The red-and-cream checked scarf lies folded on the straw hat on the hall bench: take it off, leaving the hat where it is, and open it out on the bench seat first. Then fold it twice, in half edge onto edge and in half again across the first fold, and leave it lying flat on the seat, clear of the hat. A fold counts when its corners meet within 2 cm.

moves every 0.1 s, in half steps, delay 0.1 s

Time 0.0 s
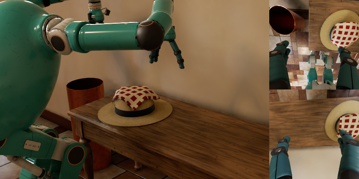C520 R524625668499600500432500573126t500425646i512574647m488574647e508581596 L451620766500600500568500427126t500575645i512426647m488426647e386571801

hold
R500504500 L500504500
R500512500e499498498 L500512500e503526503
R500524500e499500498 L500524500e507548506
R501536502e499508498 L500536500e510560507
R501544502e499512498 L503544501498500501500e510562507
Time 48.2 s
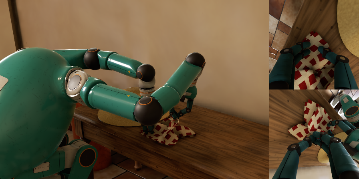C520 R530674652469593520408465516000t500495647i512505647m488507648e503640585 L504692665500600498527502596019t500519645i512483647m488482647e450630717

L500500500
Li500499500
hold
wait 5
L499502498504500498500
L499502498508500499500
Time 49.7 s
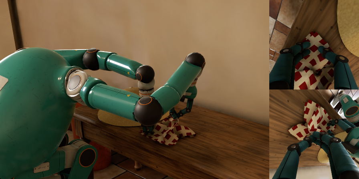C520 R530674652469593520408465516000t500495647i512505647m488507648e503640585 L504692665501600502527498596019t500519646i512482646m488483647e449630714

Lt500494499i500503500m500504500
Li500504500m500505500
Li500505500m500505500
Lt500496500i500504500m500505500
Lt500496500i500504500m500505500
Lt500496500i500504500m500505500
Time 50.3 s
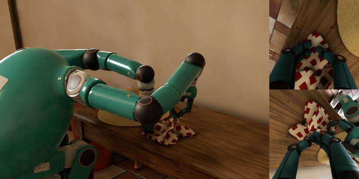C520 R530674652469593520408465516000t500495647i512505647m488507648e503640585 L504692665501600502527498596008t500512645i512487646m488488647e449630714

Lt500496501i500504501m500505500
Lt500496501i500504501m500506500
Lt500495500i500504500m500506500
Lt500494500i500505500m500506500
Lt500493499i500505500m500506499
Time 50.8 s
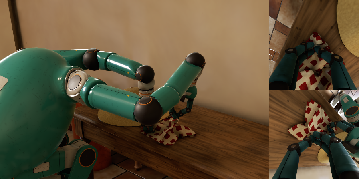C520 R530674652469593520408465516000t500495647i512505647m488507648e503640585 L504692665501600502527498596000t500507646i512493647m488494647e449629714

Lt500498499i500505500
Li500506499m500503498
Lt500491496i500505498m500507497
Lt500486494i500507496m500509496
Lt500483492i500509495m500511495
Lt500484493
Li500509496
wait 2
L503486501496500495500
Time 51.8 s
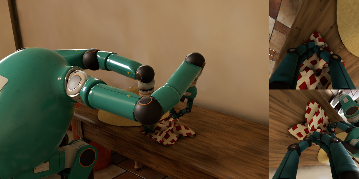C520 R530674652469593520408465516000t500495647i512505647m488507648e503640585 L504692665501600502527498596000t500506647i512495647m488495648e449629714

L505470502492500492500
L506460504491502491500
L505462502491502491500
L505478502
L502492499497500499500
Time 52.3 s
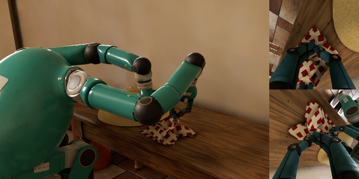C520 R530674652469593520408465516000t500495647i512505647m488507648e503640585 L506684666509600496528502596000t500506647i512495647m488495648e450625722

hold
hold
R509480500497506488500e499484498 L507478510498498495500
R517460503491510475500e502470499 L515456520496498491500
R518450505489512470500e505472502 L518444525495498489500
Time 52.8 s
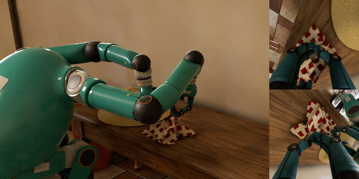C520 R531671652475595519406471519000t500495647i512505647m488506648e503639585 L507680667511599494527503596000t500506647i512495647m488495648e451623724

R519452503489512470500 L514446522495498489500
R519454503490512472500 L514444522497498488500
R519454504490510472500 L517446523498498490500
R519452504489510470500 L517446523496498491500
R519454504489512470500 L516446521495498489500
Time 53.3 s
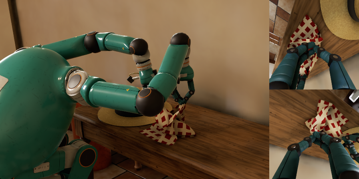C520 R537658653503599510405500530000t500495647i512505647m488506648e505633587 L511665673521597491526503597000t500506647i512495647m488495648e450615732

R522454506492512471500 L517446523497498488500
R526454504492512473500 L519446524497498488500e497494523
R535456504498518477500 L525450526496498486500
R546458506508522479500 L531452530496496482500
R550460504513524481500 L533450529497498479500
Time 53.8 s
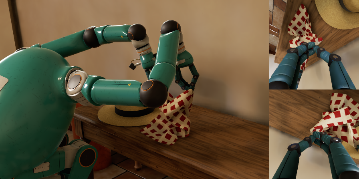C520 R547645654530595503414526545000t500496647i512505647m488506648e508627592 L518650680535593488524503597000t500506647i512495647m488495648e448610740

R553458505514524483500 L533450531497498479500
R555458506514524483500 L533452531496498480500
R555458506514524483500 L533452529495498478500
R555458506514524483500 L533450531497498477500e499500522
R554458509513524481500 L536450532497498479500e499506518
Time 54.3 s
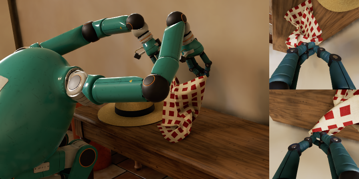C520 R561635656544589506430530564000t500497646i512505647m488502646e510624595 L527637688551585486523502597000t500506647i512495647m488495648e447606746

R556458508513524481500 L536452532497498479500
R555458506513526481500 L534452533497498479500
R553458505514526483500 L533450531497498479500
R553458505514524483500 L535450530497498477500
R554456504517524484500 L534452528498498477500
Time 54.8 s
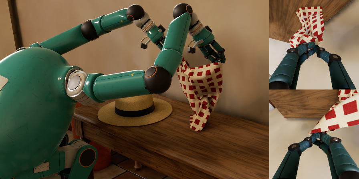C520 R577622658561579505454530584000t500498646i512505647m488502646e513618601 L537622697568572485521500598000t500506647i512495647m488495648e445605752

R557452501522524486500 L534452528499498474500
R556450499525524487500 L534450528499498472500
R554450498525526487500 L533450529499498472500
R554448498523526488500 L533452529500498471500
R556448497524524489500 L534452528500498471500
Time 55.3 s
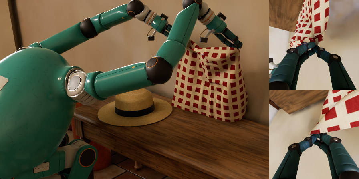C520 R591610658570571505476516596000t500498646i512505647m488502646e514613606 L546610705582555486519496598000t500506647i512495647m488495647e444604755

R556450499526524489500 L535450530500496471500
R552454499523524488500 L532452527499496474500
R530472500514516492500 L518472516499498483500
R511490500 L507490506499500494500
hold
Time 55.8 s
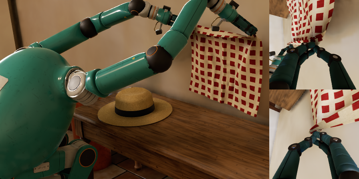C520 R603599658576565504495500600000t500498646i512505647m488502647e515606614 L553599711592537488515493599000t500506647i512495647m488495647e443604758

L499500498
hold
hold
hold
hold
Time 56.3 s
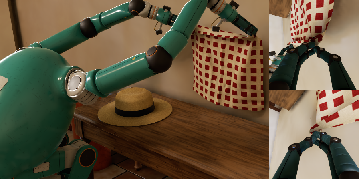C520 R603599657576564504495500600000t500498646i512505647m488502647e515606614 L553599711592537488515493599000t500506647i512495647m488495647e443604758

hold
hold
hold
hold
hold
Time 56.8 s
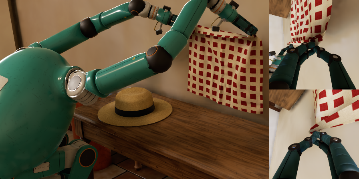C520 R603599657576564504495500600000t500498646i512505647m488502647e515606614 L553599711592537488515493599000t500506647i512495647m488495647e443604758

hold
hold
hold
hold
hold
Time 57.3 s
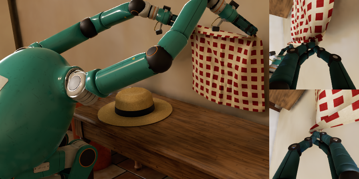C520 R603599657576565504495500600000t500498646i512505647m488502647e515606614 L553599711592537488515493599000t500506647i512495647m488495647e443604758

hold
hold
hold
hold
hold
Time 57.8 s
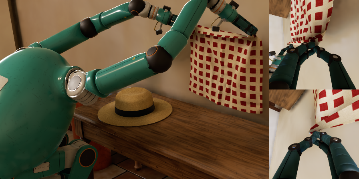C520 R603599657576565504495500600000t500498646i512505647m488502647e515606614 L553599711592537488515493599000t500506647i512495647m488495647e443604758

hold
hold
hold
hold
hold
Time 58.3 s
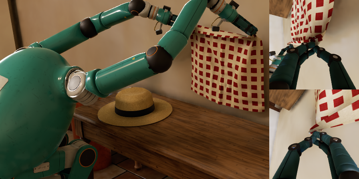C520 R603599657576565504495500600000t500498646i512505647m488502647e515606614 L553599711592537488515493599000t500506647i512495647m488495647e443604758

hold
hold
hold
hold
hold
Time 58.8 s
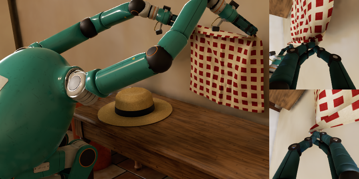C520 R603599657576565504495500600000t500498646i512505647m488502647e515606614 L553599711592537488515493599000t500506647i512495647m488495647e443604758

hold
hold
hold
hold
hold
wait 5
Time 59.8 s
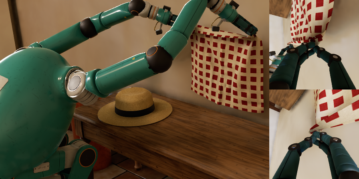C520 R603599657576565504495500600000t500498646i512505647m488502647e515606614 L553599711592537488515493599000t500506647i512495647m488495647e443604758

hold
hold
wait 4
R514526511502498499500 L516526511499496512500
R525552522504498500500 L528552518499494522500
R519568513503498507500 L520566511500496524500
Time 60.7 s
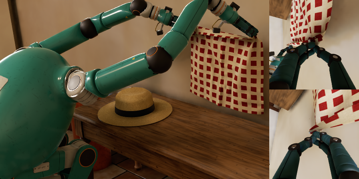C520 R605603659576564505494499600000t500498646i512505647m488502647e515606614 L555603712590542490514494599000t500506647i512495647m488495647e444604756

R500566500498500514500 L499566498501498522500
R480564480496500521500 L478564481502500525500
R468566466497500528500 L466566467500500530500
R459566457497500532500 L457566458501502532500
R454568455495500533500 L452568456502502534500
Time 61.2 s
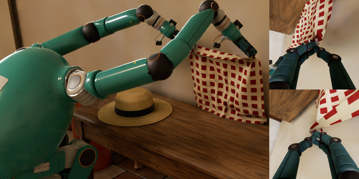C520 R601621655564577504494499600000t500498646i512504647m488502647e515611610 L551621708577563490514498599000t500506647i512495647m488495648e446608751

R453568453494502531500 L452566456500500535500
R453570453497502532500 L452568451500500535500
R454568455497500532500 L453568453499502533500
R455568452495500533500 L451568454501502532500
R455570452494502531500 L451568454502502534500
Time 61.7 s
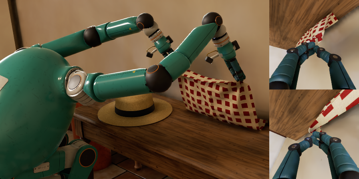C520 R588640643539592501495502600000t500498646i512504646m488502647e513619602 L538640696554584489516502599000t500506647i512495647m488495648e448611744

R453570453496502530500e484522470 L453566453502502534500
R454568455498500525500 L454566455501500528500
R454566455499500518500 L452566456503500521500
R456566454501500513500 L452566456504500518500
R455566452501500513500t500496500i500503501m500501500 L452566456505500517500
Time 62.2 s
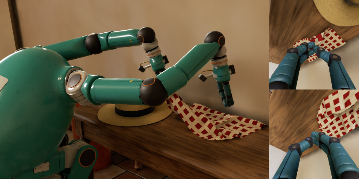C520 R574659630518598498495503600000t500499645i512501645m488503647e508627592 L525659683531595491517504599000t500505647i512495647m488495648e450617735

R454566455501500513500 L454566455505500515500
R454566455501500513500e462534458 L454564455503500516500
R453568453501500513500t500498500 L453566453504500518500
R454566455501500513500t500499500 L454566455504500518500
R454566455501500513500e455508463 L455566457504500518500
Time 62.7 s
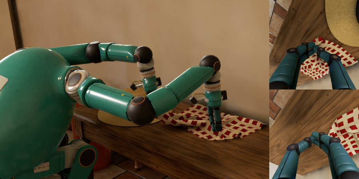C520 R561677617507600499495501600000t500496645i512501645m488503647e498637580 L512677671516599495516503599000t500505647i512495647m488495648e451625727

R456564456500500511500t500499500 L455562457505500515500
R459554457501500506500 L456554460504500514500
R466540467i500503501 L466540467504500509500
R478520481t500499500 L480520480502500505500
R492508492m500500499
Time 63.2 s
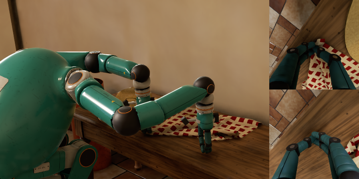C520 R550691607501600500495500600000t500496644i512501645m488503647e486642572 L501691660504600498516501599000t500505647i512495647m488495648e450634718

hold
Rt500499499m500499499
hold
Ri500504501
R502494504t500498500m500500501
R508466523t500493501i500510502m500506501
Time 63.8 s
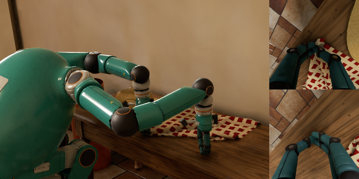C520 R550691607501600500495500600000t500496643i512501645m488503645e485642571 L500691660503600498516501599000t500505647i512495647m488495648e450634717

R516438541500498500500t500482502i500519503m500516502e532456519 Le500498500
R521434552500488500500t500478502i500520502m500517501e539448524
R522444556500476500500t500482501i500519501m500519501
R525456557501470502500t500490500i500512500m500512500 L500502500
R527460556501468502500
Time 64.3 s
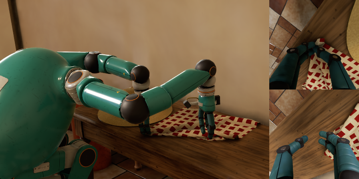C520 R556676620500600500480500598035t500472645i512525647m488523647e496632579 L500691660503600498516501599000t500505647i512495647m488495648e450634717

R527462556500470500500t500499500i500502500
R525464552500472500500t500501500
R515478533500482500500i500499500
R505492511
Rt500501500
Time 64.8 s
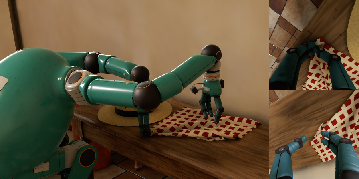C520 R561669630500600500461500592038t500472645i512527647m488526647e503628586 L500691660503600498516501599000t500505647i512495647m488495648e450634717

hold
R500500500500492500500t500501500i500499499m500499499
R500500500500458500500t500501500
R500500500500420500500i500499500
R500500500499400498500
R500500500499398498500
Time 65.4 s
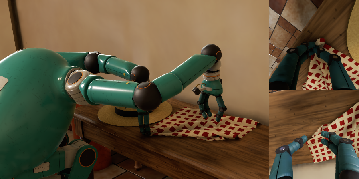C520 R561669630500600500435499576035t500473645i512526646m488525646e504628586 L500691660503600498516501599000t500505647i512495647m488495648e450634717

R500502500498398501500
R500502500498396501500
R500500500500396500500e500498500
R499498498500398500500
R500500500500398500500
